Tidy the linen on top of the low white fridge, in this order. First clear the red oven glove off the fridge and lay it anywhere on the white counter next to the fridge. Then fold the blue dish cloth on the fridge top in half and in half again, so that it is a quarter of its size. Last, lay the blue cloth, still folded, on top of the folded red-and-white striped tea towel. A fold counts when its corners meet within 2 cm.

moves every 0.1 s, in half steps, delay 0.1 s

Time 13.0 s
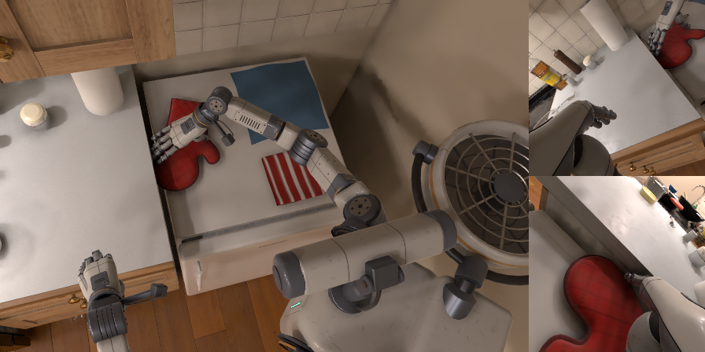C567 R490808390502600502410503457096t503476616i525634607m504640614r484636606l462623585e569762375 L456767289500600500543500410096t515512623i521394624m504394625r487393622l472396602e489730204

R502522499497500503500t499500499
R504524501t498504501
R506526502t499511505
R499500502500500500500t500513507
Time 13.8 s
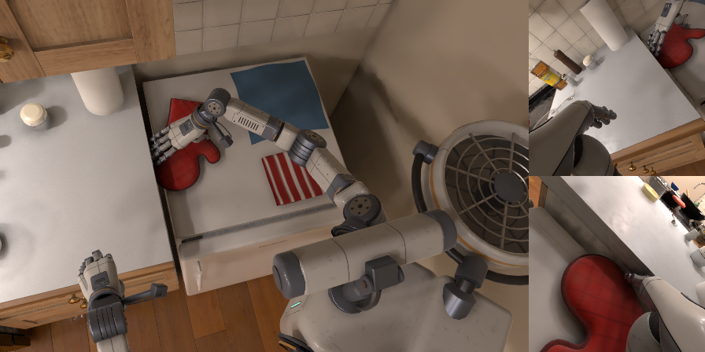C567 R489808390503600504410504457096t501475615i525634607m504640614r484636606l462623585e569762375 L457767289500600500543500410096t515512623i521394624m504394625r487393622l472396602e489730204

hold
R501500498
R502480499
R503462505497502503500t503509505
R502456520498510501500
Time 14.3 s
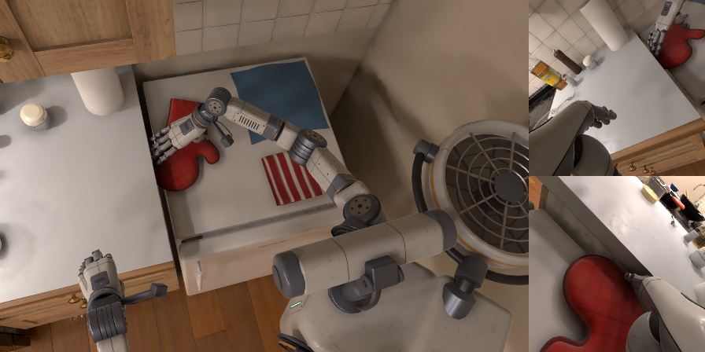C567 R490806390503600503410504457096t503480618i525634607m504640614r484636606l462623585e569762375 L456767289500600500543500410096t515512623i521394624m504394625r487393622l472396602e489730204

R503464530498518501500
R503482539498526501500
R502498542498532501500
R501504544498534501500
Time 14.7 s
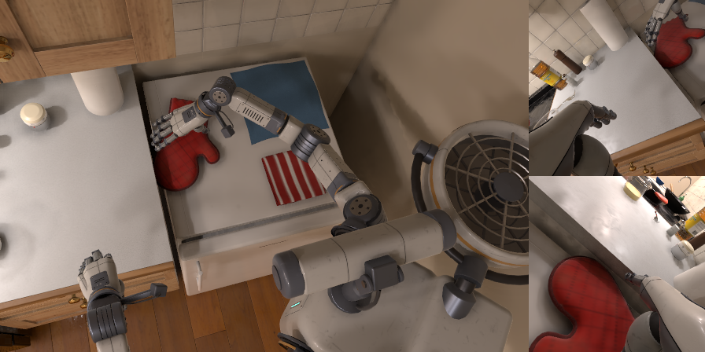C567 R490799396502600501405502469096t505485620i525634607m504640614r484636606l462623585e570759377 L456767289500600500543500410096t515512623i521394624m504394625r487393622l472396602e489730204

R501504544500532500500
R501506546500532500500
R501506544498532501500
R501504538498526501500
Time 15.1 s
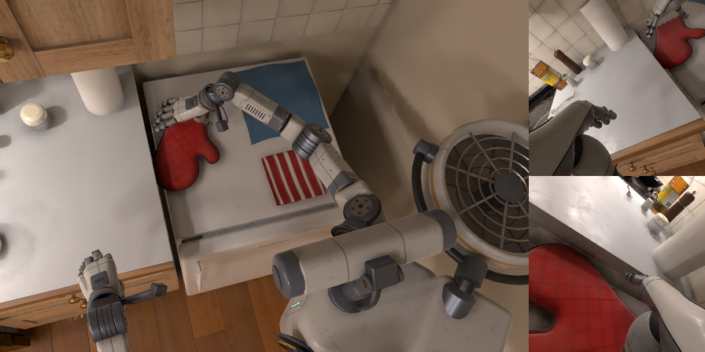C567 R490800406502600500400502494096t505485620i525634607m504640614r484636606l462623585e571758378 L456767289500600500543500410096t515512623i521394624m504394625r487393622l472396602e489730204

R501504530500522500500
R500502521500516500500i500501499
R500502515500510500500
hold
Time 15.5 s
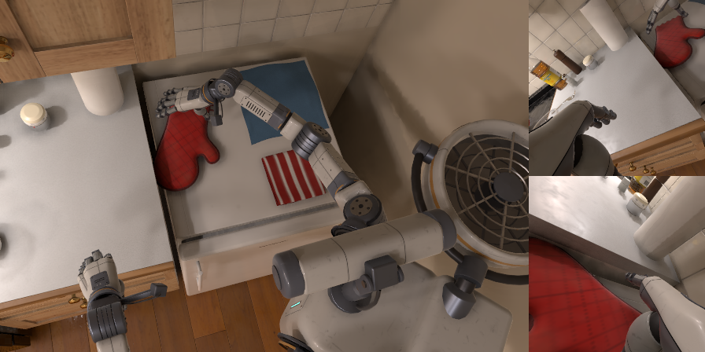C567 R491801412501600498401501511096t505485620i525635607m504640614r484636606l462623585e570758378 L456767289500600500543500410096t515512623i521394624m504394625r487393622l472396602e489730204

R499500502
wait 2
Rt503496499
Rt507494498
Rt508493498
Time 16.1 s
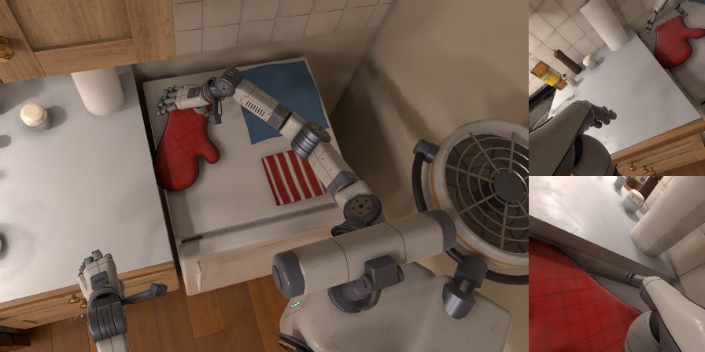C567 R491801413501600498401501513096t506483620i525634607m504640614r484636606l462623585e570757378 L456767289500600500543500410096t515512623i521394624m504394625r487393622l472396602e489730204

hold
Rt503498500
hold
hold
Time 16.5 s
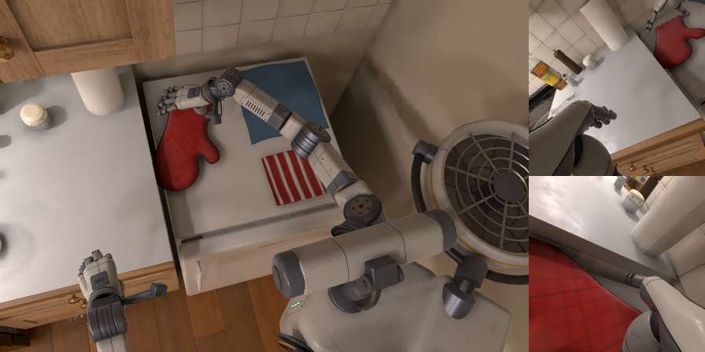C567 R491801413501600498401501513096t513478619i525634607m504640614r484636606l462623585e570757378 L456767289500600500543500410096t515512623i521394624m504394625r487393622l472396602e489730204

hold
hold
R500524500502502499500
R501542498
R502532499502502499500
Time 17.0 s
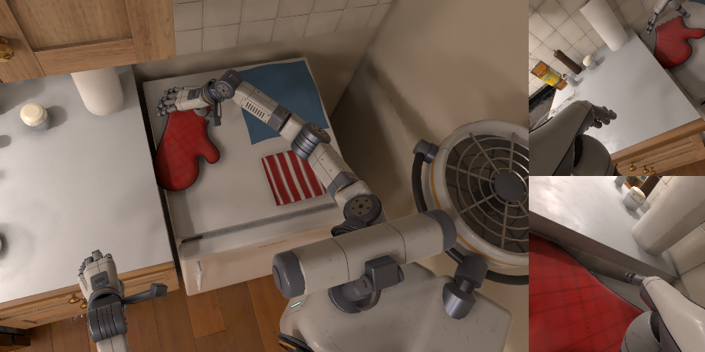C567 R491804413501600499401502514096t514478619i525634607m504640614r484636606l462623585e570758378 L456767289500600500543500410096t515512623i521394624m504394625r487393622l472396602e489730204

R502510501
R500500500
hold
R500502500
R500504500
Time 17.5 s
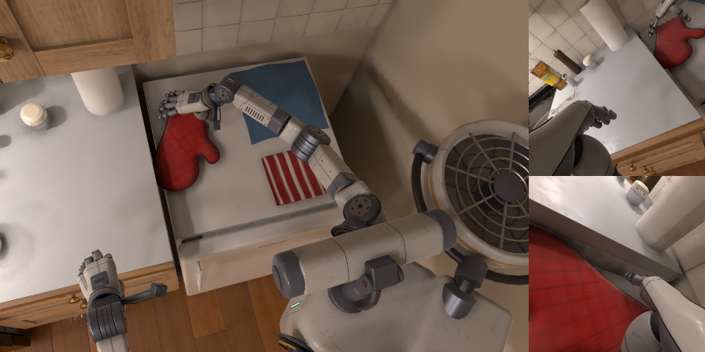C567 R491807413502600500401502514096t514478619i525634607m504640614r484636606l462623585e571760377 L456767289500600500543500410096t515512623i521394624m504394625r487393622l472396602e489730204

R500508500
R500510500
R500510500500498500500
R500510500
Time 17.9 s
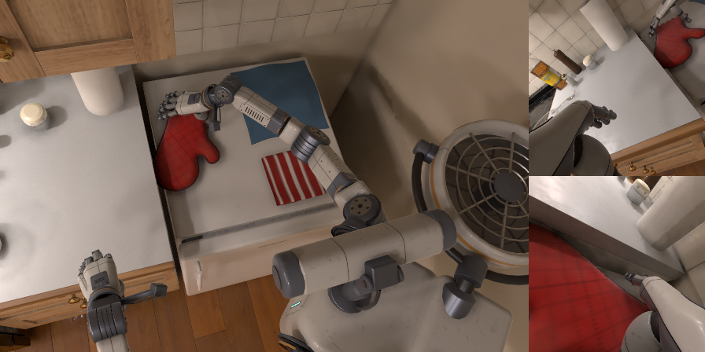C567 R491808413502600500401502514096t514478619i525634607m504640614r484636606l462623585e570760377 L456767289500600500543500410096t515512623i521394624m504394625r487393622l472396602e489730204

R500510500
R500512500
R500512500
R500510500
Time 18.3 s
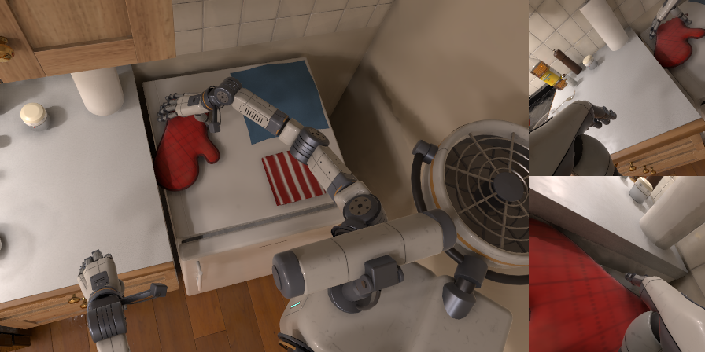C567 R491811413502600500401502513096t514478619i525634607m504640614r484636606l462623585e570761376 L456767289500600500543500410096t515512623i521394624m504394625r487393622l472396602e489730204

R500510500
R500510500t496500500
R500514500t492502499
R502516501t489505499
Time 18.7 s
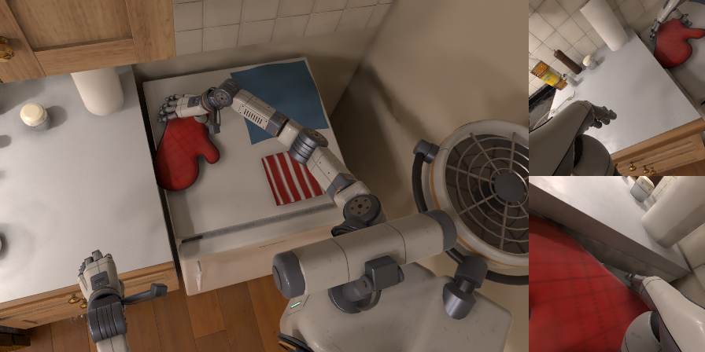C567 R491812413502600500401502513096t513476618i525634607m504640614r484636606l462623585e569761376 L456767289500600500543500410096t515512623i521394624m504394625r487393622l472396602e489730204

R501520502t491508501
R505522504t499508504
R501500502t503504504m501499501
R503500503
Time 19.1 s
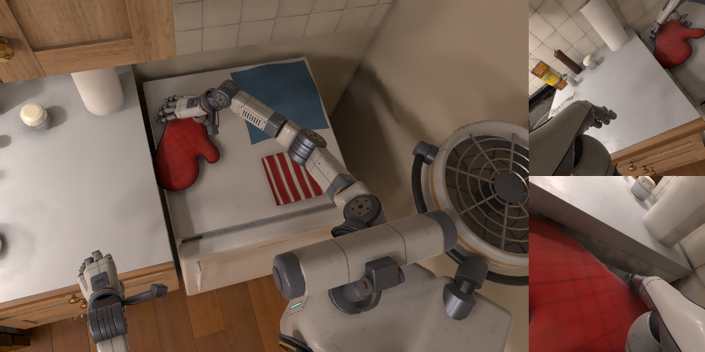C567 R490813413502600500401502514096t509475616i525634607m504640613r484636606l462623585e568761375 L457767289500600501543501410096t515512623i521394624m504394625r487393622l472396602e489730204

hold
hold
Rt500503501
hold
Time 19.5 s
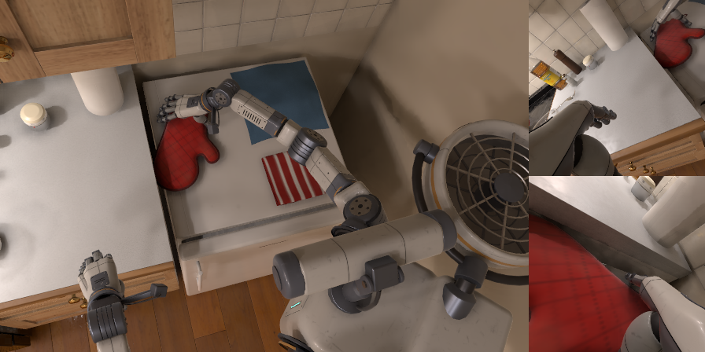C567 R491812413502600500401502513096t512476618i525634607m505639614r484636606l462623585e569761375 L456767289500600500543500410096t515512623i521394624m504394625r487393622l472396602e489730204

R504504501t503516506i497481513m499466511r504466515l506489512
R504496501t503516507i496467518m499462511l510478519
R504492501498500501500t503511505i497475514
Rt501509504r501493504
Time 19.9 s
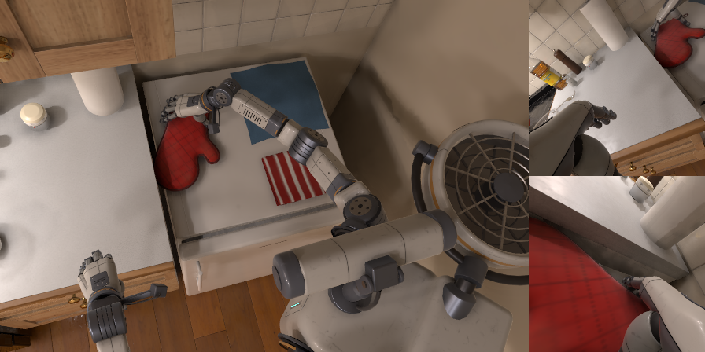C567 R490811413501600500401501513096t514479619i523622617m504619622r486614618l467614596e569761376 L456767289500600500543500410096t515512623i521394624m504394625r487393622l472396602e489730204

Rt499516507i499489505m500496502r501495502l502495503
Rt499522508i499489504r501497501
Ri499490504r501499500
Ri499492503m500496501r500498501l500499500
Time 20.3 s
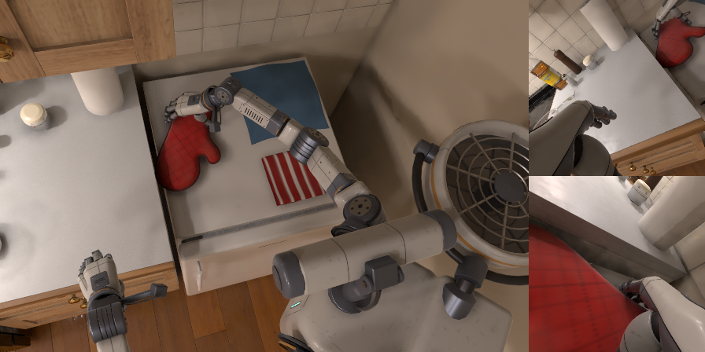C567 R490810413500600500401500513096t515478619i522613621m504609624r487607621l472602604e570761376 L456767289500600500543500410096t515512623i521394624m504394625r487393622l472396602e489730204

Rt500516505l500498501
hold
hold
Rt498511504i500493503m500495501l500498501
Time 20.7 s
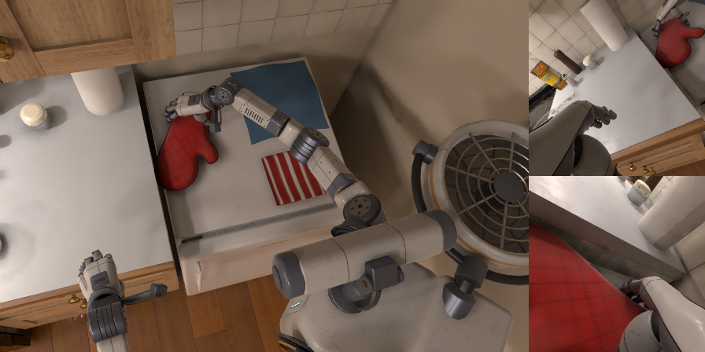C567 R490810413500600500401500513096t516484621i521612622m504608624r487607621l472600604e570761376 L456767289500600500543500410096t515512623i521394624m504394625r487393622l472396602e489730204

hold
hold
hold
hold
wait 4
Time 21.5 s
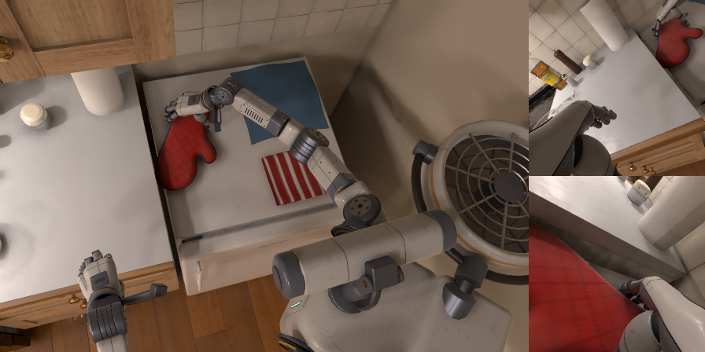C567 R490810413500600500401500513096t515485622i522611622m504608624r487605622l472599605e570761376 L456767289500600500543500410096t515512623i521394624m504394625r487393622l472396602e489730204

Rt498509503m500494502r501500500
hold
hold
hold
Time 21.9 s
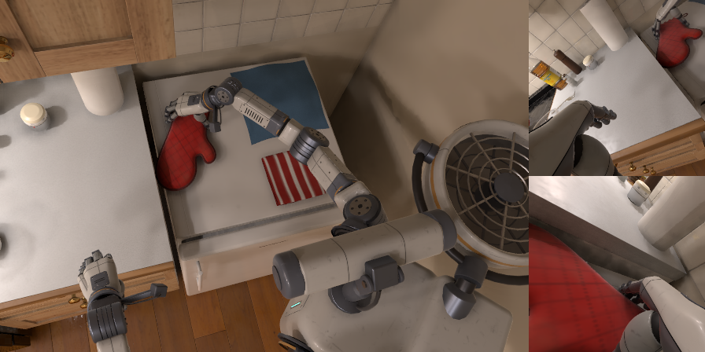C567 R490810413499600500401500513096t514484622i522611622m504608625r487605622l472599605e570761376 L456767289500600500543500410096t515512623i521394624m504394625r487393622l472396602e489730204

hold
Rt500498499i501507497m500509498r499509497l499505497
Rt499496499i502505498m500512497r498512496l498504498
Rt499495498i503505498r498512496l496503498
Rt500497499i503505498m501512496r498511495l495503499
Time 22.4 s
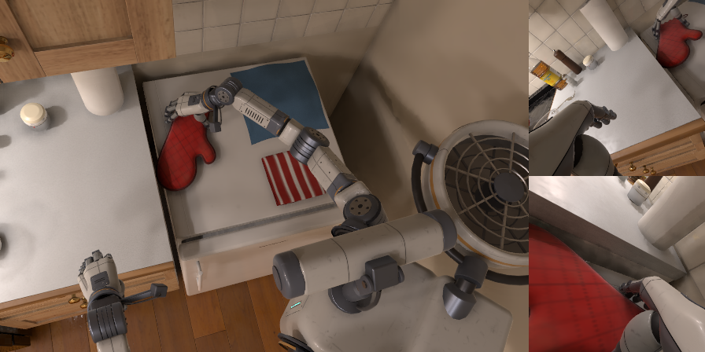C567 R491810413500600500401500513096t514484621i522614621m504614624r487613620l471600605e570761376 L456767289500600500543500410096t515512623i521394624m504394625r487393622l472396602e489730204

Rt500501500i503505498m501512495r499511494l493502499
Ri501505497m500512494r499511493l493502498
R500500500500500500500i499505497m500509496r499511493l495503498
Rt501506502i499505497m499505498r499509494l499504498
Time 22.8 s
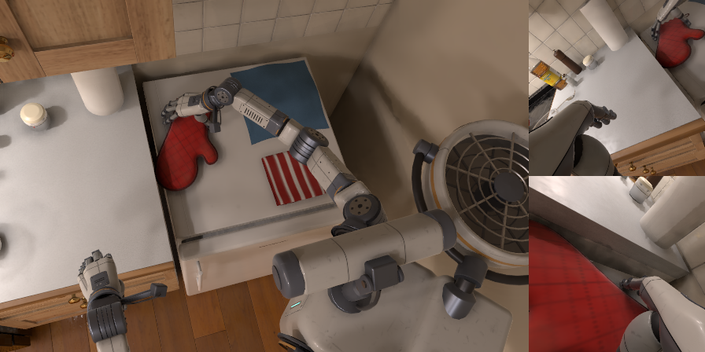C567 R491811413501600499401501513096t514482620i526620618m504629618r485627613l464603603e570761376 L456767289500600500543500410096t515512623i521394624m504394625r487393622l472396602e489730204

Rt501505502i499505497m500503499r499506496l504505497
Rt501510504i500505497m500503499l503504497
Rt499512504i500504497m500503499r500501499l501504497
Ri500504497m500503499
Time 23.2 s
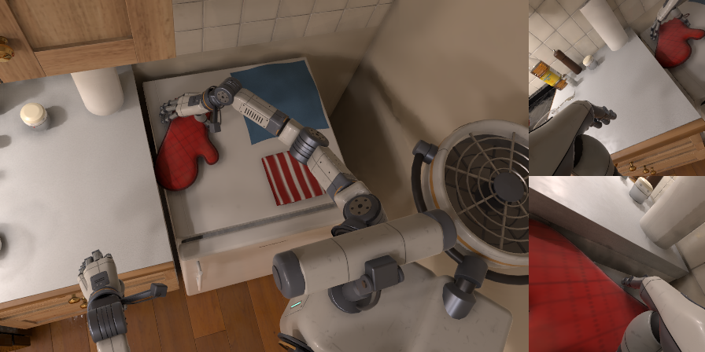C567 R491811413501600499401501513096t514485622i524625615m504635615r484636607l466607601e570761376 L456767289500600500543500410096t515512623i521394624m504394625r487393622l472396602e489730204

Ri500504497m500502499l498503498
R499500502l499503498
R499498502i500504497l499503497
Ri500504497l499503497
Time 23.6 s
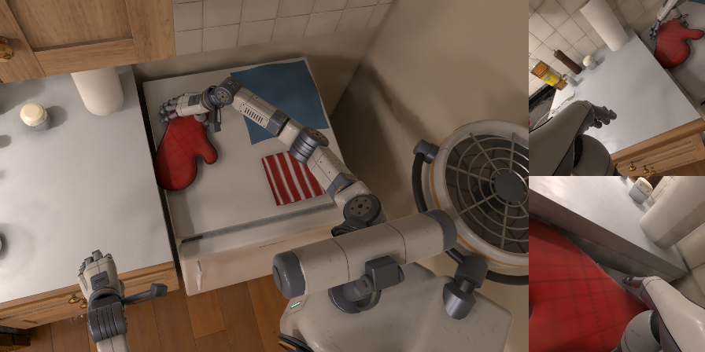C567 R491810413501600499401502513096t513491624i524627613m504639614r484636606l465610599e570761376 L456767289500600500543500410096t515512623i521394624m504394625r487393622l472396602e489730204

R498500499i500504497l499503497
Ri501504497
Ri501504496
hold
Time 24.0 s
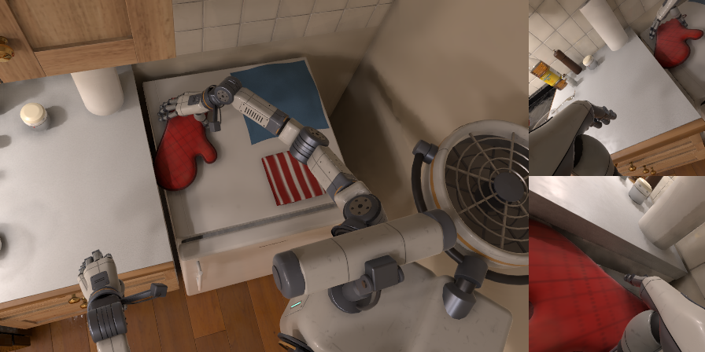C567 R491810413501600499401501513096t513494625i525632609m504639614r484636606l465611598e570761376 L456767289500600500543500410096t515512623i521394624m504394625r487393622l472396602e489730204

Ri500503497
Ri500504496
hold
R500500500t502497499i499499501m500491505r501490507l502499501
Ri496469517m500463511r504466515l507490506
hold
Rt501499500
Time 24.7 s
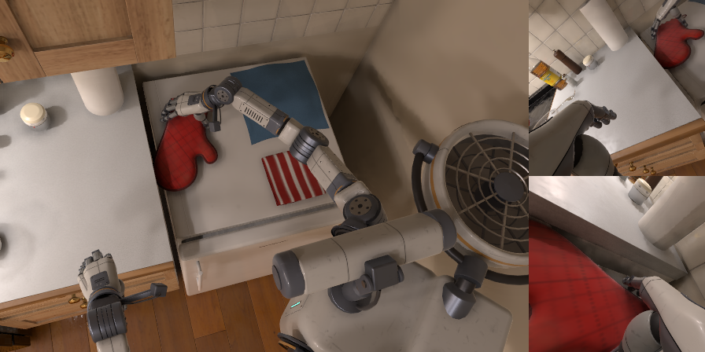C567 R491810413501600499401501513096t515489623i523620618m504617623r486617617l469606601e570761376 L456767289500600500543500410096t515512623i521394624m504394625r487393622l472396602e489730204

Rt499517505i499488505m500493502r501493503l502501500
Rt498533507i499488504m500494501r501496502
Rt498545506i499484505m501492501r501496501l500502499
Rt499544505m501491501r501496501
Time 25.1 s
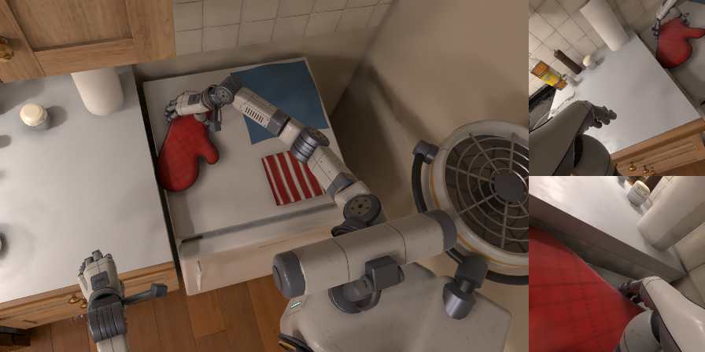C567 R491809413500600499401500513096t515486622i522612622m504609625r486609620l472604602e570761376 L457767289500600500543500410096t515512623i521394624m504394625r487393622l472396602e489730204

Rt500538504
hold
hold
hold
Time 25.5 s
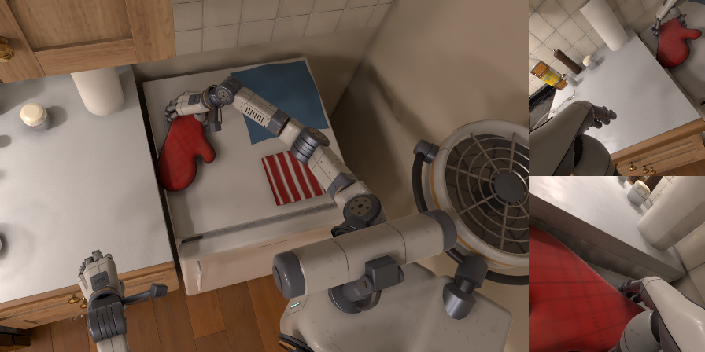C567 R491809413500600499401500513096t515496625i522611622m504609624r487609620l472604603e570761376 L456767289500600500543500410096t515512623i521394624m504394625r487393622l472396602e489730204

Rt500531502i500485505m500490502
hold
hold
Rr500496501
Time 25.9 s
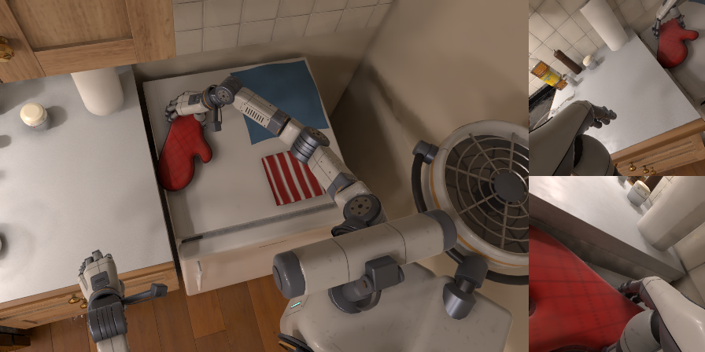C567 R491809413500600500401500513092t514502626i523610622m504608625r487608621l472604603e570761376 L456767289500600500543500410096t515512623i521394624m504394625r487393622l472396602e489730204

hold
Ri499487504m500491501r499496501
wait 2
R506502500t501522500m500492502r500496501
R515494500
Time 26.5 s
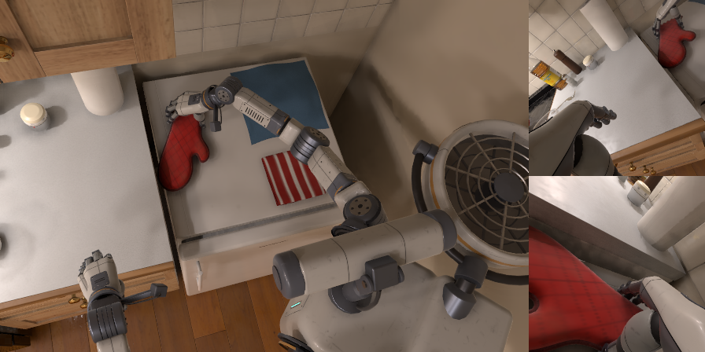C567 R491809413500600500401500513085t514507627i522607624m504605625r486605621l472604603e570761376 L456767289500600500543500410096t515512623i521394624m504394625r487393622l472396602e489730204

R523482499t502521499i500488504m500490502r500496501
R526468495
R524454490
R517440484
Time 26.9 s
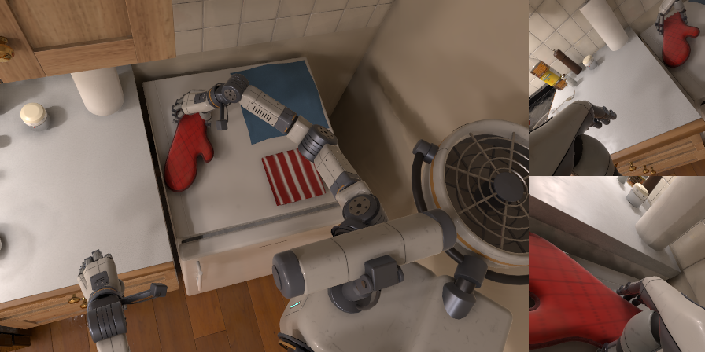C567 R496805413501600500401501513080t515509627i523605625m504603626r486603622l472604603e576761378 L456767289500600500543500410096t515512623i521394624m504394625r487393622l472396602e489730204

R511426476
R509414471
R505412468
R505410468t500518498m501492500r500498500
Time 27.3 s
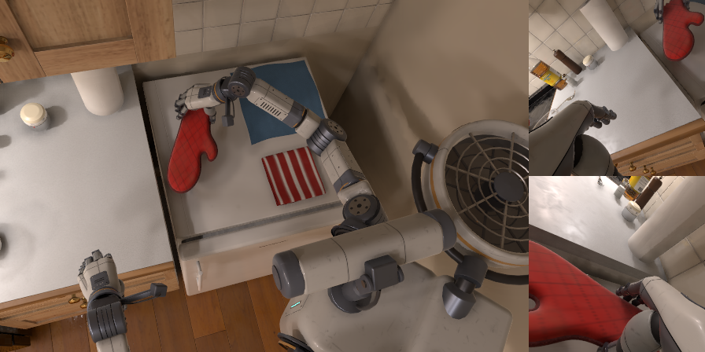C567 R498788407501600500401501513077t515511627i523604625m504602626r486602622l472604603e581758381 L456767289500600500543500410096t515512623i521394624m504394625r487393622l472396602e489730204

R504424472
R504442480m501492500r500497500
R502468488t500517498i499490502m500491500
R501488496r500497500
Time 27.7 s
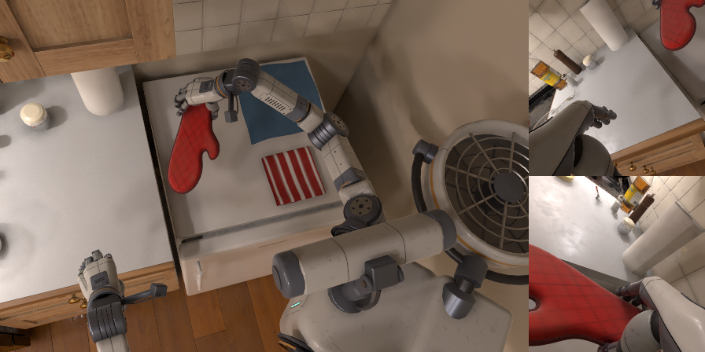C567 R499773402501600500401501513075t515512626i523603625m504602626r486601621l472604603e580753383 L456767289500600500543500410096t515512623i521394624m504394625r487393622l472396602e489730204

R501498498t500517498i499490502m500490500r500496500
Rt500519498i499489502m501490501
hold
R492500491500502500500t501519497i499488501m501489500r500496501
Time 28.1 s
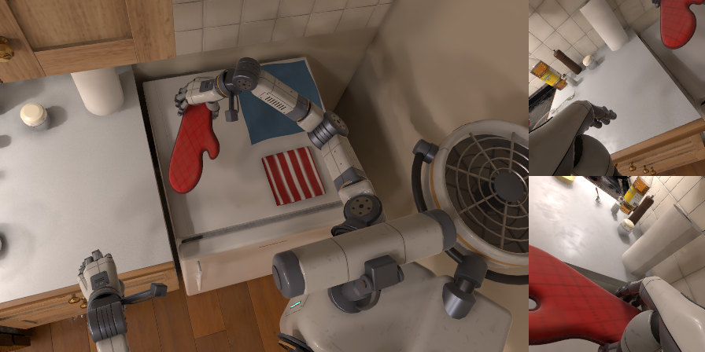C567 R499772402501600499401501513072t514513626i523600626m504600626r486600621l472604603e580752383 L456767289500600500543500410096t515512623i521394624m504394625r487393622l472396602e489730204

R483500480500506500500
R471500466498508499500
R461500455498512499500t501522496i499486501m500488500
R448500443500516500500t501524495i499484500m500486500
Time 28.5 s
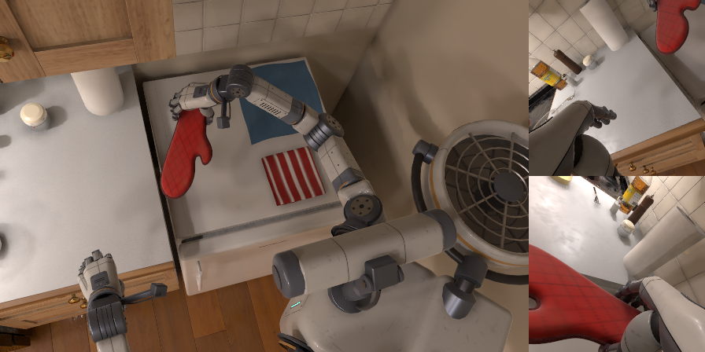C567 R494773396501600499402502518070t514514625i522598625m504598625r486598622l472604603e577753382 L456767289500600500543500410096t515512623i521394624m504394625r487393622l472396602e489730204

R438502429500520500500t502525495i499482500m501484500
R434502421500522500500
R432500421500522500500
R434500421499520502500
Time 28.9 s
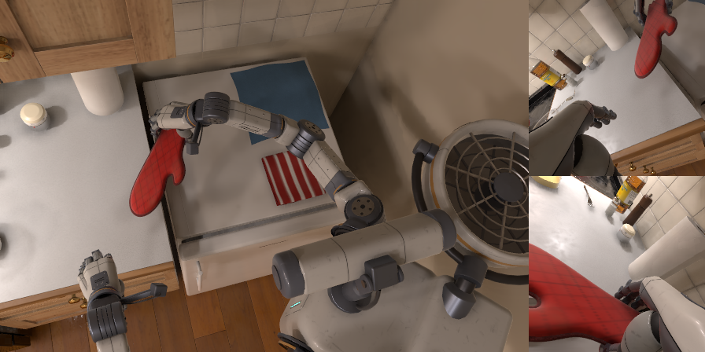C567 R481773381502600499406502533066t515515624i523596625m504596626r486597622l472604603e566754377 L456767289500600500543500410096t515512623i521394624m504394625r487393622l472396602e489730204

R434502421498520501500i499483500r501497500
R432502421498522499500
R432502421500522500500
R433502423500522500500
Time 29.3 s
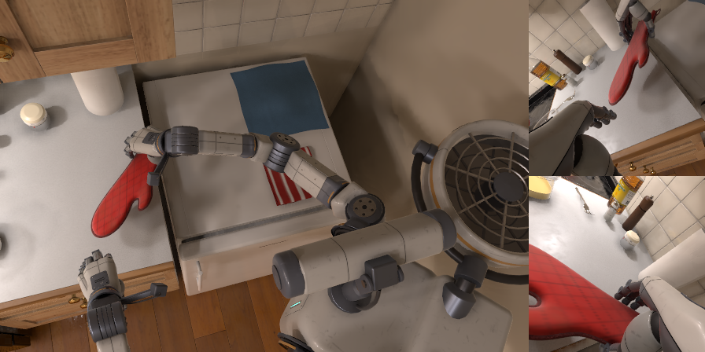C567 R466774363502600499412502548064t515516624i523594625m504594626r487595622l472604603e549753367 L456767289500600500543500410096t515512623i521394624m504394625r487393622l472396602e489730204

R433504423500524500500t501522496r500497500
R437516425499522502500e442474428
R440534428499520502500e454472432
R452546439500516500500r500497500e464472439
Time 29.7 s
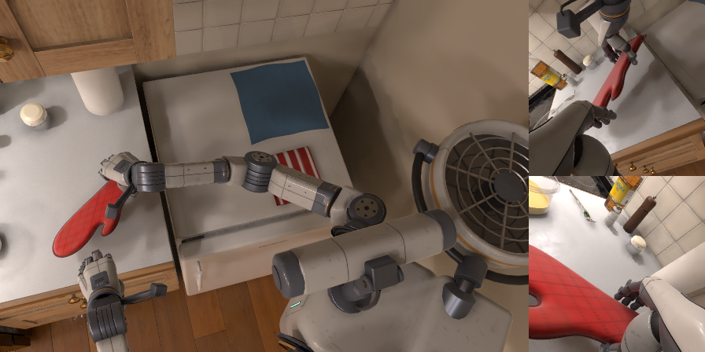C567 R452776347502600499422502562063t515516624i523594625m504594626r487594622l472604603e535748351 L456767289500600500543500410096t515512623i521394624m504394625r487393622l472396602e489730204

R464548454500512500500e475476451
R476542470499510502500e482486461
R481534480498508501500m500489499r500496501e491490468
R489520488e493492481
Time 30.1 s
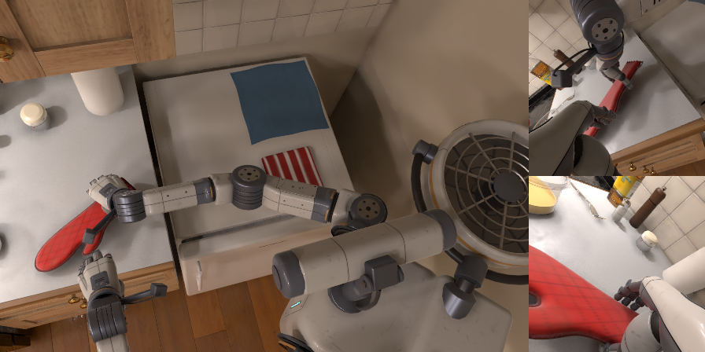C567 R445786338502600499428502569062t515516624i523593625m504593626r487593622l472604603e529743339 L456767289500600500543500410096t515512623i521394624m504394625r487393622l472396602e489730204

hold
hold
Rr501498500
R500504500
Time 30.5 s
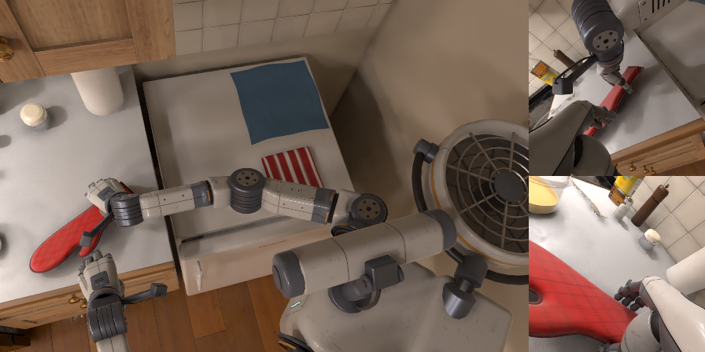C567 R444788337502600498429502570062t515516624i522593625m504593626r487593622l472604603e528742337 L456767289500600500543500410096t515512623i521394624m504394625r487393622l472396602e489730204

R500508500
R500510500e499498502
R500510500502500501500e499494504
R500508500
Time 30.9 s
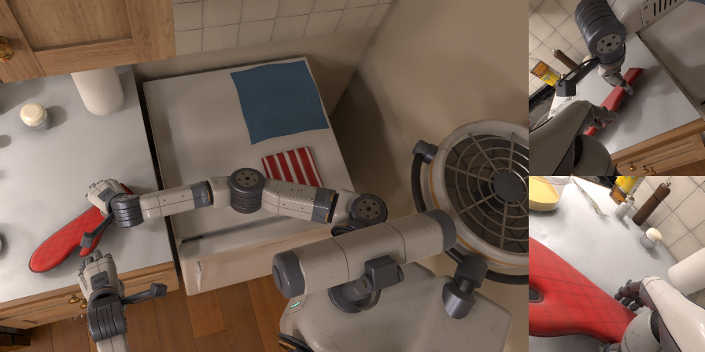C567 R444789337501600499428502570062t515516624i522593625m504593626r487593622l472604603e528742337 L456767289500600500543500410096t515512623i521394624m504394625r487393622l472396602e489730204

R500510500
R500510500
R500510500500502500500e500496500
R500510500e500494500
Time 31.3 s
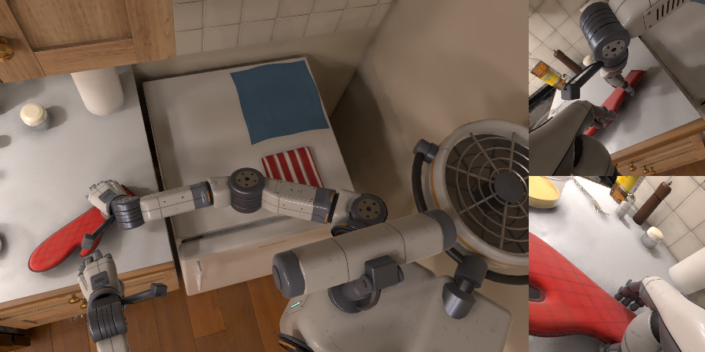C567 R444791337501600499429501570062t514516624i522593625m504593626r487593622l472604603e528742337 L456767289500600500543500410096t515512623i521394624m504394625r487393622l472396602e489730204

R500500500t503521496i499485500r499497500e501504496
R500498500499500498500
hold
R502500501
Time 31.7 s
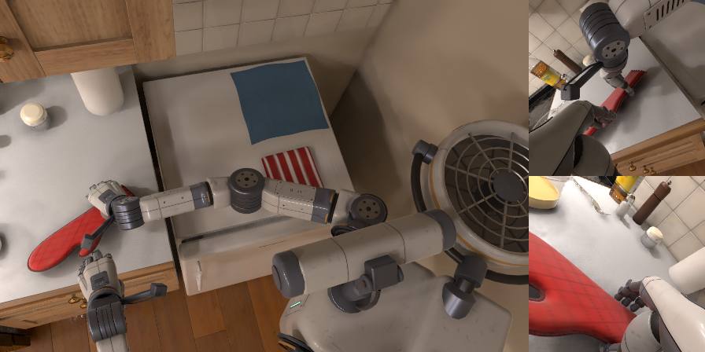C567 R444791337501600499429501570061t515517624i522593625m504593626r487592622l472604603e528742337 L456767289500600500543500410096t515512623i521394624m504394625r487393622l472396602e489730204

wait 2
Rt496488500i499498501m500510499r500507500l497507496
Rt495488502i501512498m500512499r499512498l496505497
Rt495483500i502512498m501512499r498512498l496503498
R500500500t496481498i503512497m501512498r498512497l496503498
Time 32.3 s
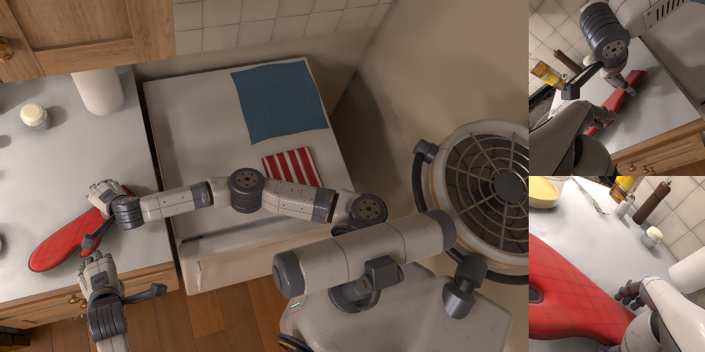C567 R444791337501600499429501570073t513509625i522595625m504599625r486598622l469608600e528742337 L456767289500600500543500410096t515512623i521394624m504394625r487393622l472396602e489730204

Rt496479495i503512496m500512497r498512496
Rt497482495i502511496m500512497r499512496l498503497
Rt498485494i501511495m500512496r499511495l499503497
Rt499488494i500511494m500512495r500511495l499503497
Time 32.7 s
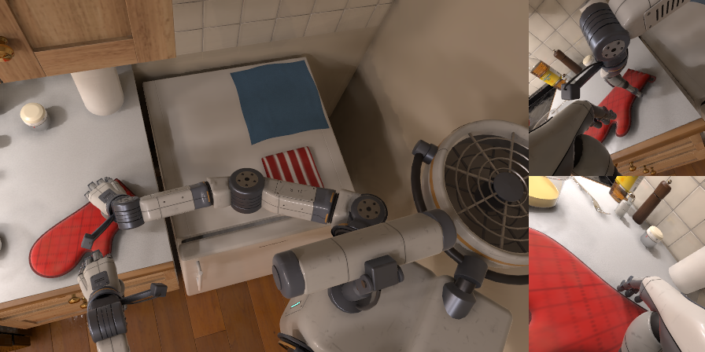C567 R444791337501600499429502570096t507485621i526613620m505615622r484614618l466611598e528742337 L456767289500600500543500410096t515512623i521394624m504394625r487393622l472396602e489730204

Rt500492496i499511494m500512495r500511494l499503497
Ri500511494m500510496r500511494l499503497
Rt500498499i500510493m500507497r500510493
Ri500507494m500506497r500508494
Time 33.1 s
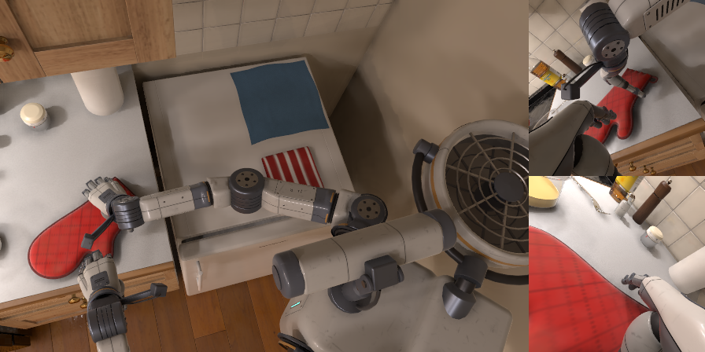C567 R444791337501600499429502570096t507473616i525627613m505630617r484627611l466611598e528742337 L456767289500600500543500410096t515512623i521394624m504394625r487393622l472396602e489730204

R500496500t508517508i498491506m499479508r503485509l506493505
R500478500t508518509i495470517m499472511r504471515l506492505
R502456501t507515507i496476514m499479507r503477512e502468515
R512432510m500487503r501487505e505458533
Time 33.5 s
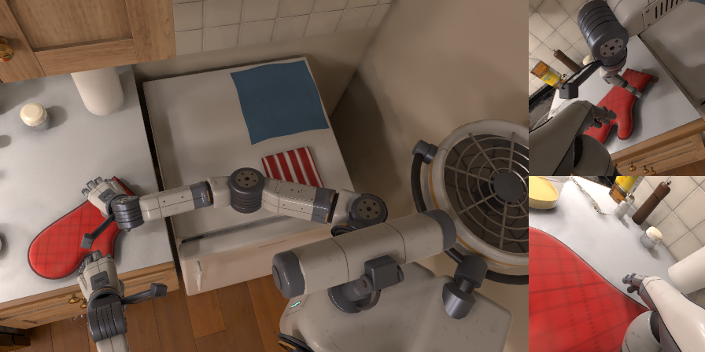C567 R444789337501600499429502570096t513485621i523621617m504616622r486618616l470605602e528741337 L456767289500600500543500410096t515512623i521394624m504394625r487393622l472396602e489730204

R525422522i499494502r500495502e514460550
R549442540500504500500m500496501e531484576
R568474558500508500500i500501500m500499500e544504591
R578496567500508500500
